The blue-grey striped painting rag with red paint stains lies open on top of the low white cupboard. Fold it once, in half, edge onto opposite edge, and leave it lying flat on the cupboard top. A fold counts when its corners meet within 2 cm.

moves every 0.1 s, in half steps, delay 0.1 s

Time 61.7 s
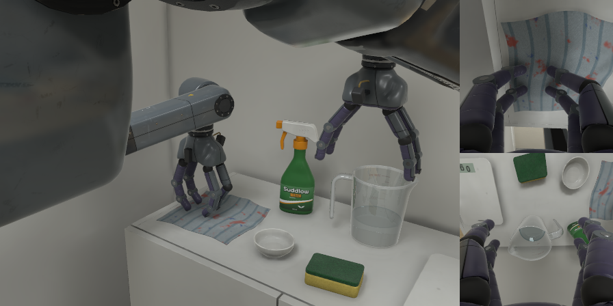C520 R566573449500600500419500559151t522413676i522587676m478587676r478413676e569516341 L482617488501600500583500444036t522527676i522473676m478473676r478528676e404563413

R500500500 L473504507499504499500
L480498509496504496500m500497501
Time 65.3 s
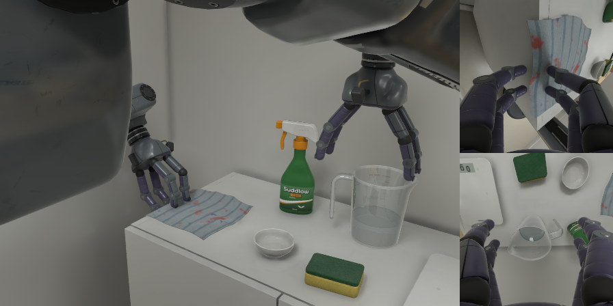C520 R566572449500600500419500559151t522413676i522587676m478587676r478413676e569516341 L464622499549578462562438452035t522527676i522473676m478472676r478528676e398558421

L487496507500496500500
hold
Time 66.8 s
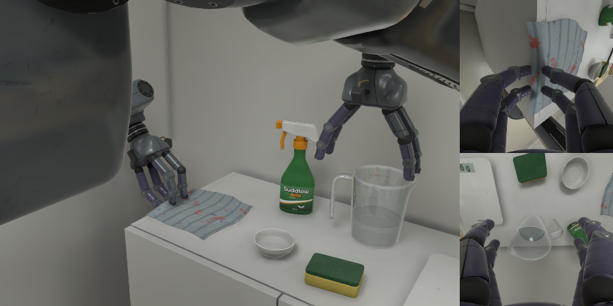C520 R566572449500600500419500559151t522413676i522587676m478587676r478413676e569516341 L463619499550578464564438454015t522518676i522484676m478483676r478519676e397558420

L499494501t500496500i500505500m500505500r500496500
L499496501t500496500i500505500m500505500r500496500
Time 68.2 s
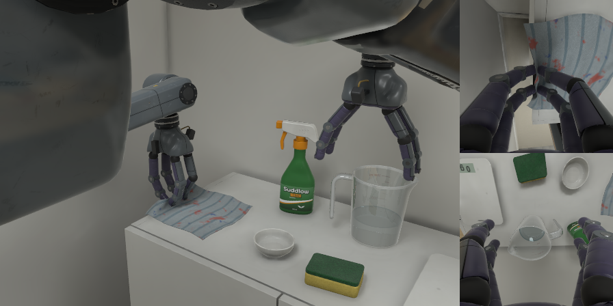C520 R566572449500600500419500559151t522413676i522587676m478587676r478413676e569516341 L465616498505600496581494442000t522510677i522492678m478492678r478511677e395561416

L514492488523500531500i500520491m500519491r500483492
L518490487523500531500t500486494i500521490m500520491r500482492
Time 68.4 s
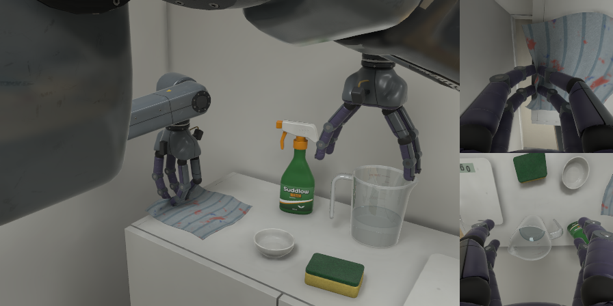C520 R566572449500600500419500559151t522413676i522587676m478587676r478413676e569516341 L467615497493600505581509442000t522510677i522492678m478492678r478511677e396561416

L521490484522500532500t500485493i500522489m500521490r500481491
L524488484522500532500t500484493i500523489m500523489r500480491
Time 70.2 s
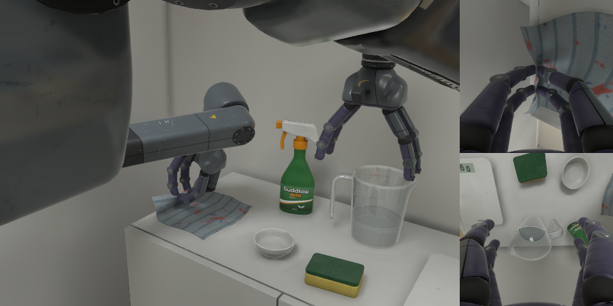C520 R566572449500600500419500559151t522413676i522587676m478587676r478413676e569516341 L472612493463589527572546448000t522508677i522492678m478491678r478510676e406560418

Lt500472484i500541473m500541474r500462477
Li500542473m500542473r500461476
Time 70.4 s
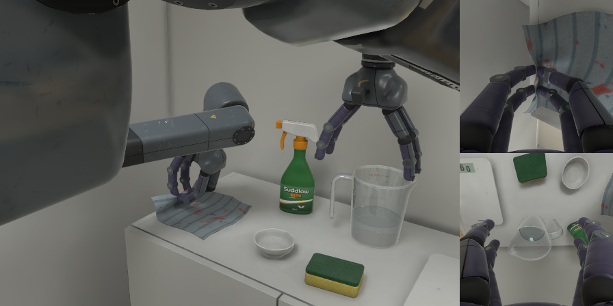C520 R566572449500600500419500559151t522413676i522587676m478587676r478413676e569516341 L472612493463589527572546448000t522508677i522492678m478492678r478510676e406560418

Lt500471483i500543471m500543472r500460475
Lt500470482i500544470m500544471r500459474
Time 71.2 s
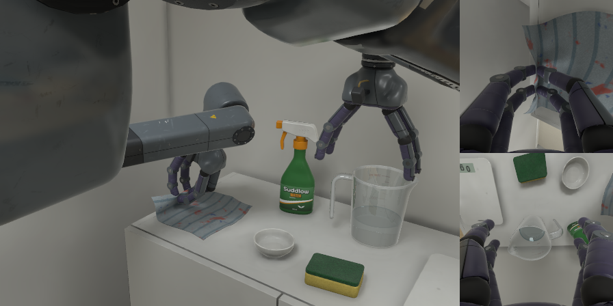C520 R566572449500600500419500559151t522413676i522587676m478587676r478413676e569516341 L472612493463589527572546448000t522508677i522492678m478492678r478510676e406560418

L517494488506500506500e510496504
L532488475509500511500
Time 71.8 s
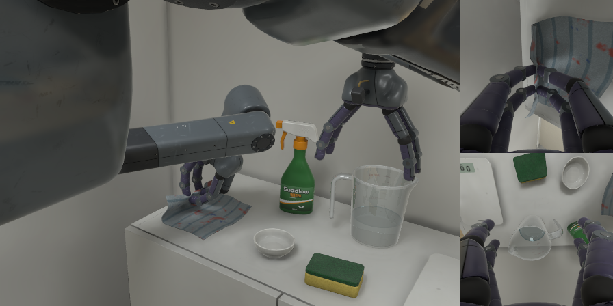C520 R566572449500600500419500559151t522413676i522587676m478587676r478413676e569516341 L483609485458585531570552451000t523507676i522492678m478492678r478510676e416559416

L555512461494500492500e531500488
L549520467491502489500
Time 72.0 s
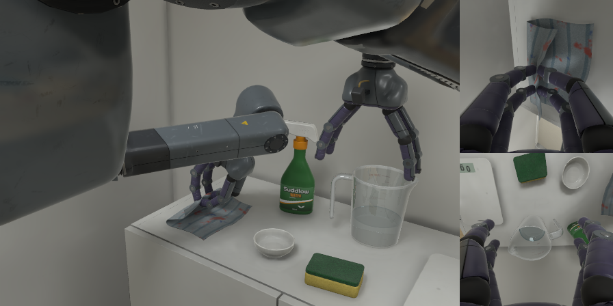C520 R566572449500600500419500559151t522413676i522587676m478587676r478413676e569516341 L488609482459586529570550450000t523507676i522492678m478492678r478510676e419559415

L539522474491500489500
L527518478494500492500
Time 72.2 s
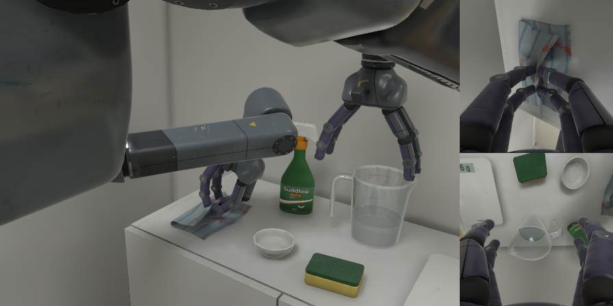C520 R566572449500600500419500559151t522413676i522587676m478587676r478413676e569516341 L494611478463589527572546448000t522507676i522492678m478492678r478510676e421559414

L513510490
L503504497
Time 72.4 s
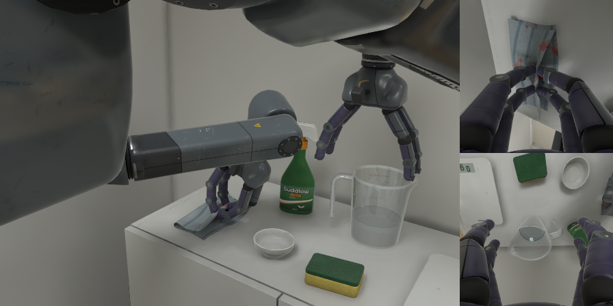C520 R566572449500600500419500559151t522413676i522587676m478587676r478413676e569516341 L497613476465590525573543447000t522507676i522492678m478492678r478510676e423560413

L500500500499500499500
hold
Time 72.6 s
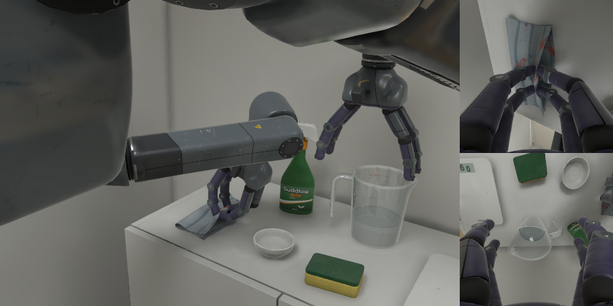C520 R566572449500600500419500559151t522413676i522587676m478587676r478413676e569516341 L497614475466591525573542447000t523507676i522492678m478492678r478510676e423560413

hold
hold
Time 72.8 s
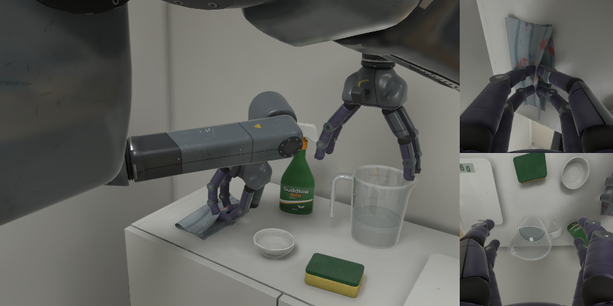C520 R566572449500600500419500559151t522413676i522587676m478587676r478413676e569516341 L497614475466591524574542447000t523507676i522492678m478492678r478510676e423560413

hold
hold
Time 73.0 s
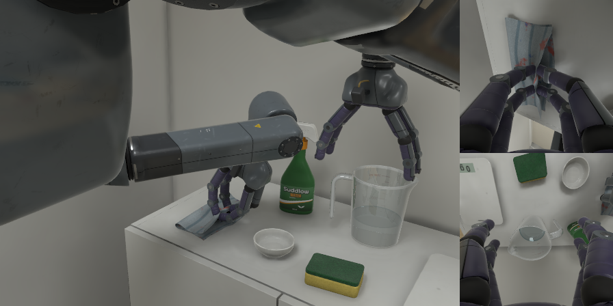C520 R566572449500600500419500559151t522413676i522587676m478587676r478413676e569516341 L497614475466591524574542447000t523507676i522492678m478492678r478510676e423560413

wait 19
L500496500t499469481i500547467m500546468r500457472
L500494500t499485490i500530481m500529482r500474484
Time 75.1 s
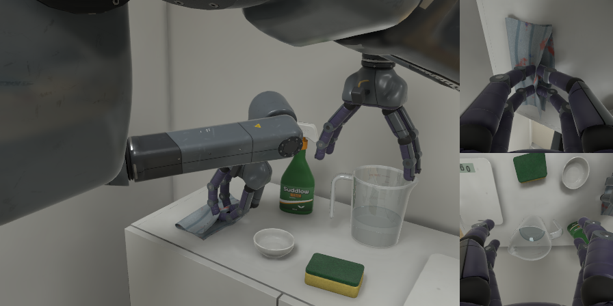C520 R566572449500600500419500559151t522413676i522587676m478587676r478413676e569516341 L497614475466591524574542447000t523507676i522492678m478492678r478510676e423560413

L499490501t499517499i500491496m500490497r500510498
L496486501t500535500i500462498m500462499r500536500
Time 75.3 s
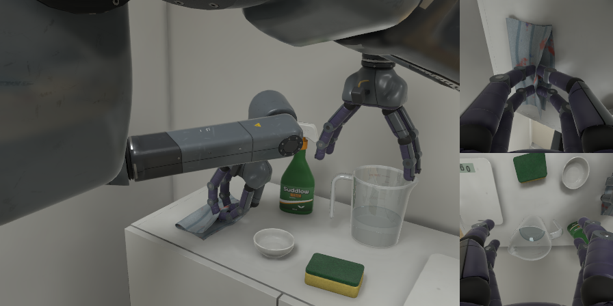C520 R566572449500600500419500559151t522413676i522587676m478587676r478413676e569516341 L497613475466591524574542447000t523508676i522492678m478492677r478510676e423560413

L493476504497500492500t500536501i500455498m500456499r500542500
L487464507491500480500t500531500i500463500r500535501
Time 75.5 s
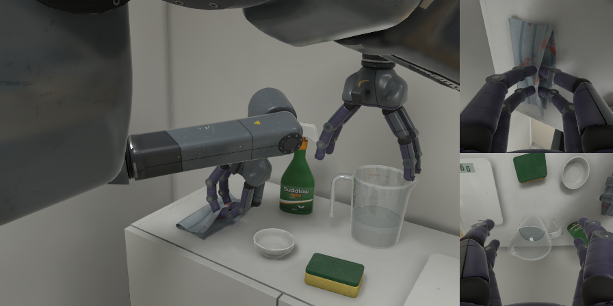C520 R566572449500600500419500559151t522413676i522587676m478587676r478413676e569516341 L497611475467591524574541447036t522530676i522475676m478474676r478527676e422560413

L478448514488500472500t500514500i500484500m500485499r500515500
L472440517487500468500t500505500i500497500
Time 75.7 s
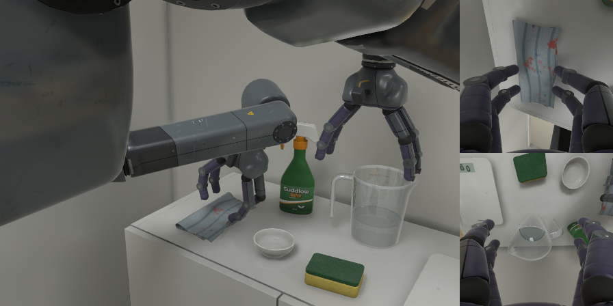C520 R566573449500600500419500559151t522413676i522587676m478587676r478413676e569516341 L496608476473594522576535446072t522544676i522454676m478454676r478546676e419561413

L469434520485502466500e452508501
L471434519485502466500r500499500
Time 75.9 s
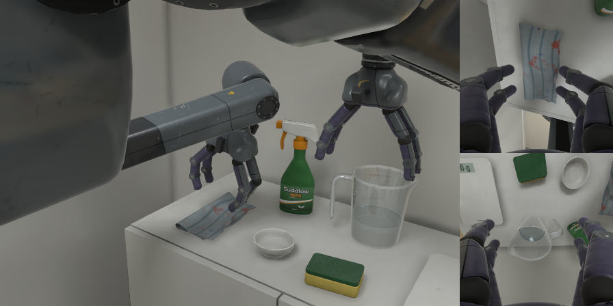C520 R566572449500600500419500559151t522413676i522587676m478587676r478413676e569516341 L494602478485597518580523444082t522550676i522450676m478450676r478551676e414562412

L478446517488502475500
L485464510491502483500
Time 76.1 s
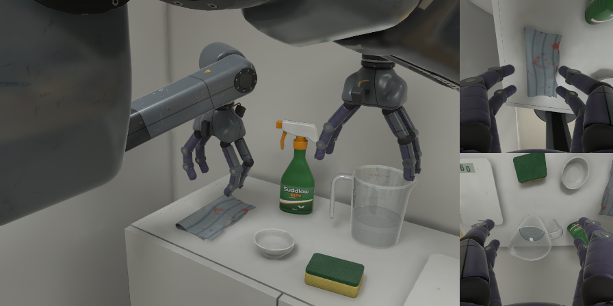C520 R566572449500600500419500559151t522413676i522587676m478587676r478413676e569516341 L490593480501599512581506442080t522550676i522450676m478450676r478550676e408563411

L492480506496500490500
hold
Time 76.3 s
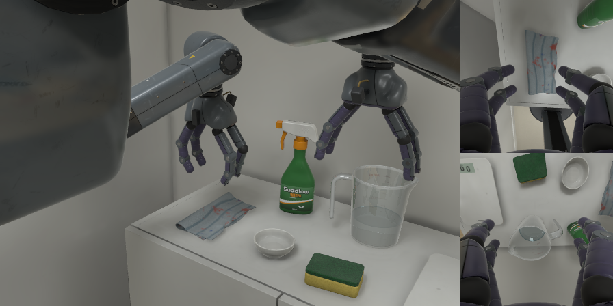C520 R566572449500600500419500559151t522413676i522587676m478587676r478413676e569516341 L489590481505599509581501441080t522550676i522450676m478450676r478550676e408563411

hold
hold
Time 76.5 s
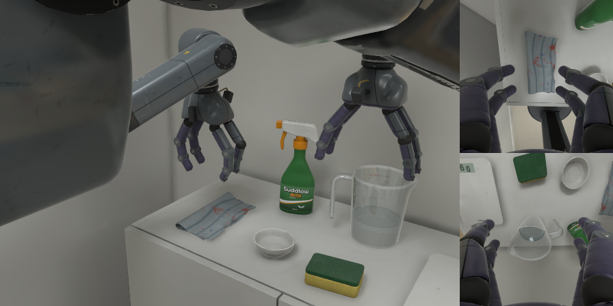C520 R566572449500600500419500559151t522413676i522587676m478587676r478413676e569516341 L489589481507599509581499442080t522550676i522450676m478450676r478550676e407564411

hold
hold
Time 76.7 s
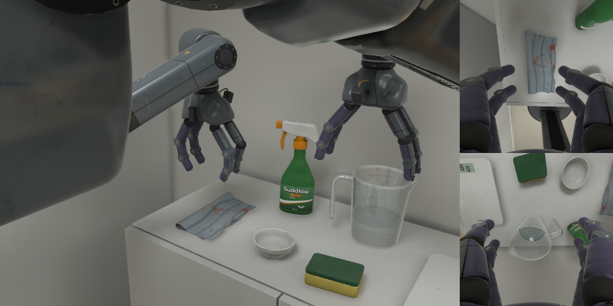C520 R566572449500600500419500559151t522413676i522587676m478587676r478413676e569516341 L489589481507599509581500442080t522550676i522450676m478450676r478550676e408563411

hold
hold
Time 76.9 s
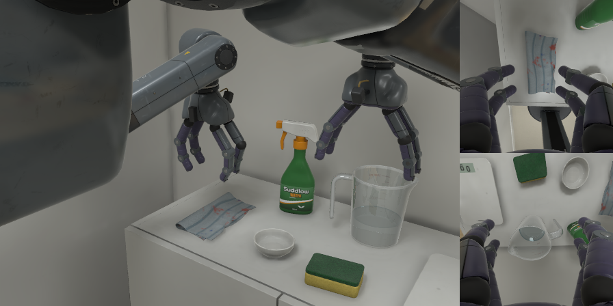C520 R566572449500600500419500559151t522413676i522587676m478587676r478413676e569516341 L489589481507599509581500442080t522550676i522450676m478450676r478550676e408563411

hold
hold
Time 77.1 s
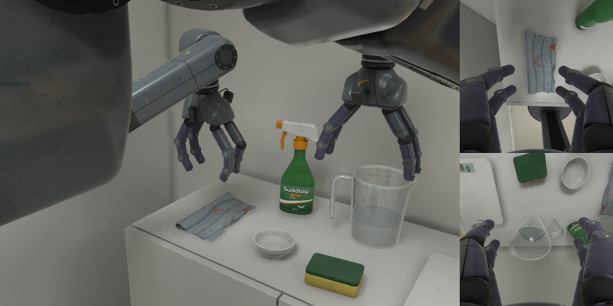C520 R566572449500600500419500559151t522413676i522587676m478587676r478413676e569516341 L489589481507599509581500442080t522550676i522450676m478450676r478550676e408563411

hold
hold
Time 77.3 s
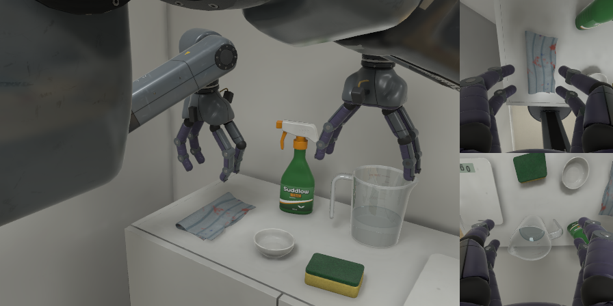C520 R566572449500600500419500559151t522413676i522587676m478587676r478413676e569516341 L489589481507599509581500442080t522550676i522450676m478450676r478550676e408563411

done
